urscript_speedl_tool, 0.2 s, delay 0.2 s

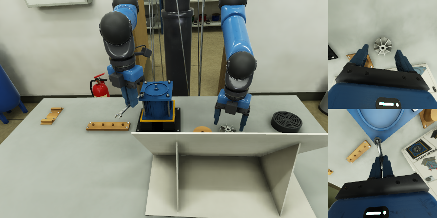R -124 357 490, 0 100 0, 85 0 -52, 10. L 201 479 497, 0 100 0, 90 0 -44, 76. Camera 525, -4 63 78, 100 6 0

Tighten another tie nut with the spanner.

speedl(in_tool([0.000, -0.033, 0.003, 0.00, 0.00, 0.67]), a=5) # right
rq_move(237) # right
speedl(in_tool([0.000, 0.000, 0.000, 0.00, 0.00, 0.00]), a=5) # left
rq_move(49) # left
